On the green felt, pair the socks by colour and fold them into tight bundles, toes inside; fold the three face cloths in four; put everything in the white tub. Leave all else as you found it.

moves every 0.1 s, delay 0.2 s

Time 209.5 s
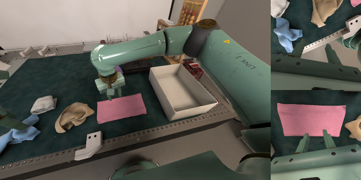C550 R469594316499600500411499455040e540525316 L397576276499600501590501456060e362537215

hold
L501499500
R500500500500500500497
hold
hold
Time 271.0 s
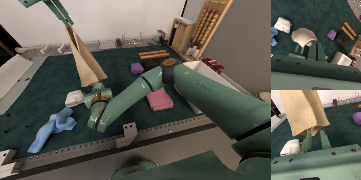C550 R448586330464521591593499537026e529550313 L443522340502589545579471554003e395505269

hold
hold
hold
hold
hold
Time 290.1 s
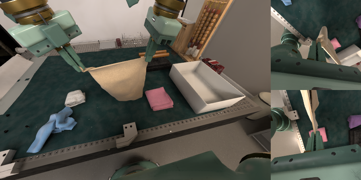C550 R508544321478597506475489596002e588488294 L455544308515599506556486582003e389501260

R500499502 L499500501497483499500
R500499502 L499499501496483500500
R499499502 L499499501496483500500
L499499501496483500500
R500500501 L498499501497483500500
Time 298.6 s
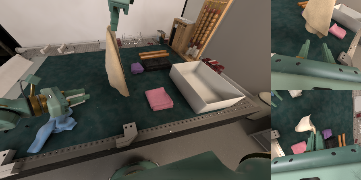C550 R478526342471590533480460590002e561482296 L444578310560543568575501433036e363548220

hold
hold
hold
hold
hold
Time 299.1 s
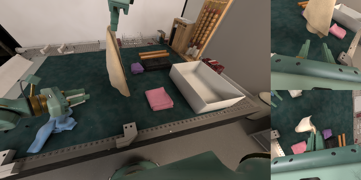C550 R478526342471590533480460590002e561482296 L444578310560543567575501433036e363548220

hold
hold
hold
hold
hold
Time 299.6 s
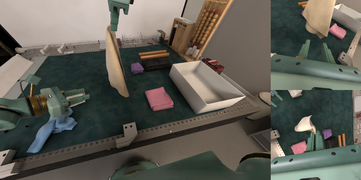C550 R478526342471590533480460590002e561482296 L444578310560543568575501433036e363548220

hold
R501498500500495498500
R501497500501490497500
R501496500502487497500
R501496500502486497500
R502496500501486497500
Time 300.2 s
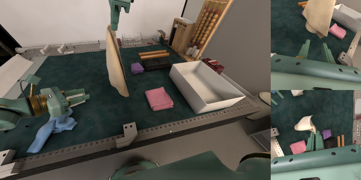C550 R479525342470590531471460587002e561482297 L444578310560543568575501433036e363548220

R502497500501486497500
R502497500502486497500
R502496500502487497500
R501496500502487497500
R501497500502486497500
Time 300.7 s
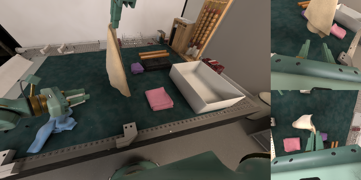C550 R480523342468591526448460575002e561484298 L444578310560543567575501433036e363548220

R501498500502486497500
R501498500503486497500
R501498499503486497500
R501498499503486498500
R501499499502486498500
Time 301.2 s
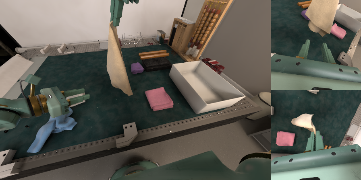C550 R480522343467592522429461558002e561485299 L444578310560543568575501433036e363548220

R501500499502486498500
R501500499503486498500
R501499500503486498500
R501499500503486498500
R501499500503486498500
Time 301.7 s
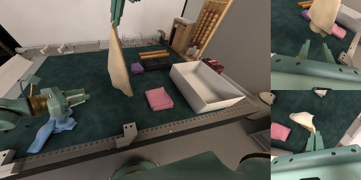C550 R481522343466592518415462536002e561486300 L444578310560543567575501433036e363548220

R501499500503486498500
R501499500503486498500
R501499499503486498500
R501499499503486498500
R501500499504486498500
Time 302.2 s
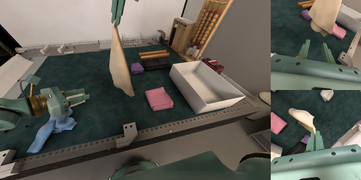C550 R481522343465593514408464512002e561487301 L444578310560543568575501433036e363548220

R501500500504486499500
R501499500504486499500
R501499500503486499500
R501500499503485499500
R500500500504485499500
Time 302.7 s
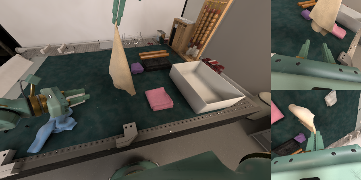C550 R481522343465593511407466485002e561488302 L444578310560543567575501433036e362548220

R501499500504486499500
R501499499504486499500
R501499499504486499500
R501500499504485499500
R500499499504485499500
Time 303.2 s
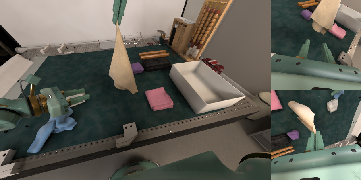C550 R482522343464593508414470460002e561489303 L444578310560543568575501433036e363548220

R500499500504486499500
hold
R500500499501497499500
hold
R501499499
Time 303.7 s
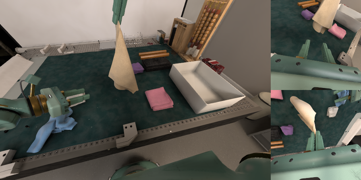C550 R481522344464593505423474441002e560490303 L444578310560543568575501433036e363548220

hold
hold
hold
R501499499
hold
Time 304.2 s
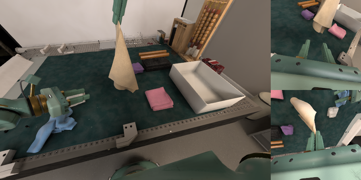C550 R482522343465593505424474441002e560490303 L444578310560543568575501433036e363548220

hold
hold
hold
hold
hold
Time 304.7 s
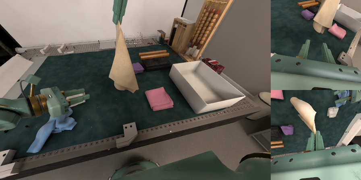C550 R482522343465593505424474441002e560490303 L444578310560543568575501433036e363548220

hold
hold
hold
hold
hold
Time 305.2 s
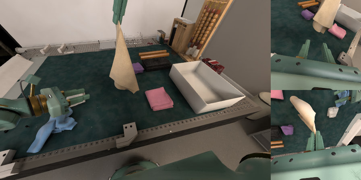C550 R482522343465593506424474441002e560490303 L444578310560543568575501433036e363548220

hold
R500499500501496500500 L501500502499503501500
R500499499502492500500 L501499504499507502500
R500500499503490500500 L500499505499508502500
R500500499503490499500 L500499505499508501500
R499500498503490499500 L500498505499508501500
R499500498503491499500 L501498505499508501500
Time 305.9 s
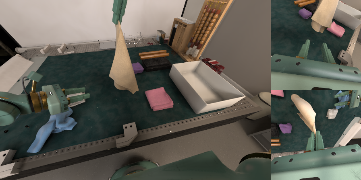C550 R482522343464593505430476432002e560490303 L444578312564546561568502427036e363547223

R500500498503491500500 L501499505499508501500
R500499498503490500500 L501498505499509500500
R499499499503490500500e498497498 L501498505499509500500e502500512
R499499499503491499500 L501498506500508500500
R499499499503491499500 L500498506500508500500
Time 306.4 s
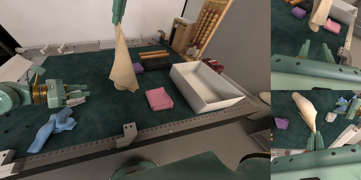C550 R481522343464593503443481420002e559490303 L444577315573547550556501417036e364548229

R500499498503490499500 L501499505500508500500
R500499498503490500500 L501499505500508500500
R500499499503491500500 L501498505500508499500
R500499499503491500500 L501498505500508499500
R499499499503490499500 L501498505500508498500
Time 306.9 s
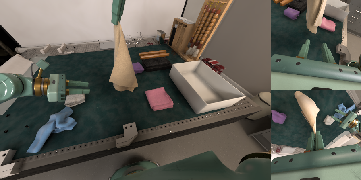C550 R481522342465594502457486411002e559490303 L445577318579547539544501410036e366550235

R500499498503490499500 L501498505501508498500
R500500498503491500500 L500498505501508498500
R500500499502491500500 L501498505501508498500
R500500499502490500500 L501498506501508498500
R499499499503490499500 L500498506501508498500
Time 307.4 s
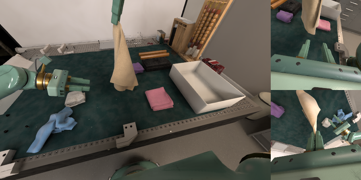C550 R480522342465594502473492404002e558490303 L445576321586544527530500405036e368553241

R499499499503491500500 L501498505501507498500
R500499499502494500500 L501498503501504498500
hold
hold
hold
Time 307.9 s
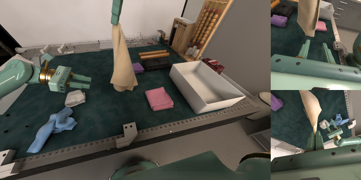C550 R480522342466594500487495401002e557490303 L445575323590541518519501402036e371555246

hold
hold
hold
R500499499
hold
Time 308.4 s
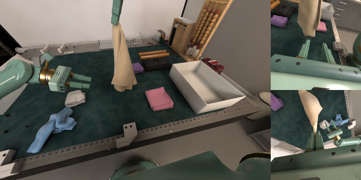C550 R480522342466594500487495401002e557490303 L445575323590541518519501402036e371555246

hold
hold
hold
hold
hold
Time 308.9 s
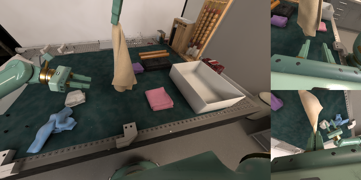C550 R480521342466594500486495401002e557490303 L445575323590541518519501402036e371555246

hold
hold
hold
hold
hold
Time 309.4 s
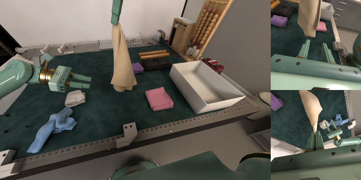C550 R480521342466594500486495401002e557490303 L445575323590541518519501402036e371555246

hold
hold
hold
hold
hold
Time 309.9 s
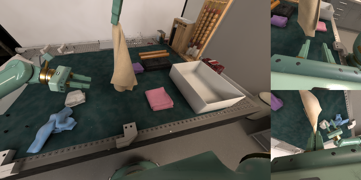C550 R480521342466594500486495401002e557490303 L445575323590541518519501402036e371555246

hold
hold
L513501503500502498496e508513509
L525502507500504495492e516523517
L530504509500505494500e519523519
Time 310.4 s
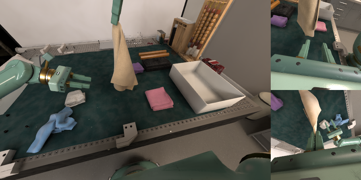C550 R480521342466594500486495401002e557490304 L445575323590540518519501402034e372556247

L527503508501504495500e517518516
L523503506501502496500
L520503505501501497500
L517503505
L517504503500500500503
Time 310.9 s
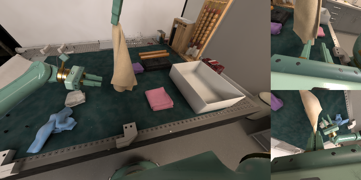C550 R480522342466594500486495401002e557490303 L459577328594532512512500401028e380565256

L517504502500500500500
L516504501500500500494
L514504500
L512504499
L509503499
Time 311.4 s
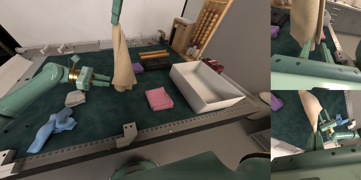C550 R480522342466594500486495401002e557490303 L467579329594532511512501401024e384568259

L507502499500500500491
L504501500
hold
hold
L500500499500500500493
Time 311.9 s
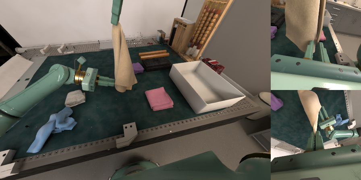C550 R480522342466594500486495401002e557490303 L471581329594532511512500401015e386569260

L501499499500500500493
L501499499500500500494
hold
hold
L500500500
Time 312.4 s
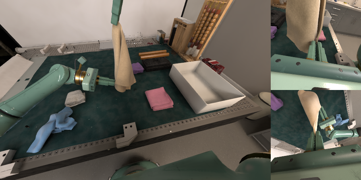C550 R480522342466594500486495401002e557490303 L471581329594532511512500401000e386569260

hold
hold
hold
hold
hold
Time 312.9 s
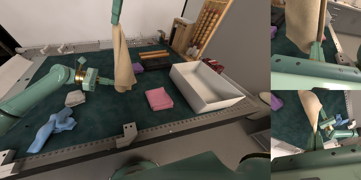C550 R480522342466594500486495401002e557490303 L471581329594532511512500401000e386569260

hold
hold
hold
hold
hold
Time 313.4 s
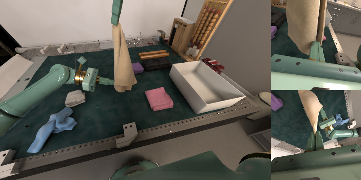C550 R480522342466594500486495401002e557490303 L471581329594532511512500401000e386569260

hold
hold
hold
hold
L497498500
L494497500
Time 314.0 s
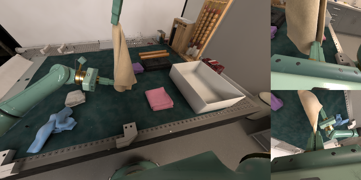C550 R480522342466594500486495401002e557490303 L471581329594532511512500401000e386569260

L492497500
L492497499
L492497499
L493497498501500500514
L493497498500500500509
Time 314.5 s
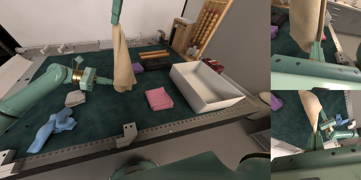C550 R480522342466594500486495401002e557490303 L468580329594532511512500401000e384568259

L493497497500500500524
L492496496
L492497495
L495498496
hold
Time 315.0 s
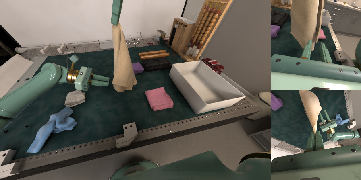C550 R480522342466594500486495401002e557490303 L464579328594532512512501401024e382567257

hold
hold
L503500500500500500503
L506501500500500500497
L508502500
L509503499
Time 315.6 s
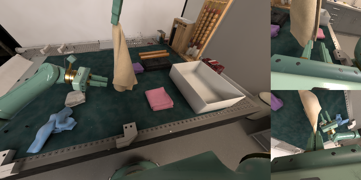C550 R480522342466594500486495401002e557490304 L464579328594532511512501401024e382567257

L508503498e501499502
L508502498
L507500499
L507501498500500500503
L507501497
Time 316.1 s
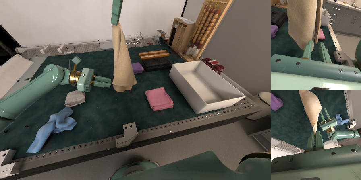C550 R480522342466594500486495401002e557490304 L468580327594532511512501401021e383568258

L508502497500500500497
L508501496
L508501496
L507501496
L506501497500500500492
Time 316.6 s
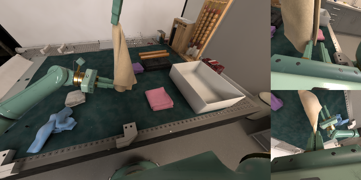C550 R480522342466594500486495401002e557490303 L472581326594531511512501401020e384569258

L505501498
L503500500500500500488
L501499502
L500499503
hold
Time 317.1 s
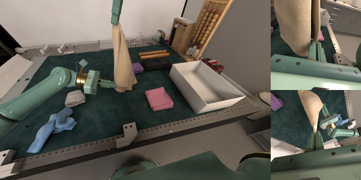C550 R480522342466594500486495401002e557490303 L474581326594531511512500401002e385569259

hold
hold
hold
hold
hold
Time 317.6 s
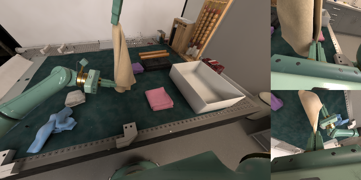C550 R480522342466594500486495401002e557490304 L474581326594531511512501401002e385569259

hold
hold
hold
hold
hold
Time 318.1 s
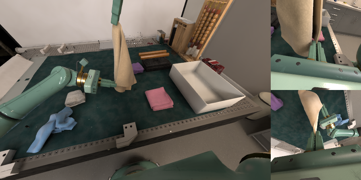C550 R480522342466594500486495401002e557490303 L474581326594531511512501401002e385569259

hold
hold
R502499499498507500500 L498495499500499502500
R503499499497514500500 L495490498500499503500
R503500498496516500500 L493488497500500504500
R503500498496516500500 L493489497500500504500
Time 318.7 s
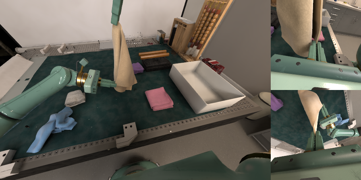C550 R480521342466594501480493402002e558490303 L474580326594533512513501401002e384567259

R503501498495517500500 L494489498499499504500
R504501498495517500500 L494489497499499504500
R504501497496517500500 L494489496500500504500
R504500497496517500500 L494489497500500504500
R504500497495516500500 L495489497500499504500
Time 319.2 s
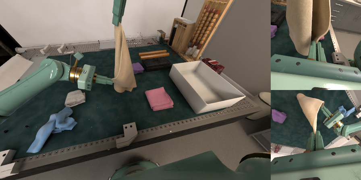C550 R482522341466594503452486413002e561489303 L470575325591540513514501401002e381561259

R504501497495516500500 L494490497500499505500
R504502497496516500500 L494490497499499505500
R505502497496516500500 L494489497499499505500
R505501496495516501500 L495489496500499505500
R505501496495516501500 L495489496500499505500
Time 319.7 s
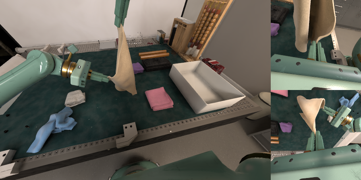C550 R484523340468594506429480432002e563488302 L467569324587547513515501401002e378555258

R505501496495517500500 L494489496499499505500
R505502496495516500500 L495490496499500506500e497483500
R506502496495516500500 L495490496500500506500
R506502496495516500500 L494490496500499506500
R506503495495516500500 L494490496499498506500
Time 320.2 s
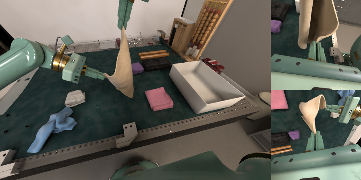C550 R487525338469595507413474458002e566488301 L464564322582555514516502401002e377548258

R505503495495516501500 L494490495499499506500
R506503495496516501500 L495490495500499506500
R507503494496516500500 L495490494500499507500
R507504493495515500500 L495490494500498507500
R507505493495515501500 L495490494500498507500
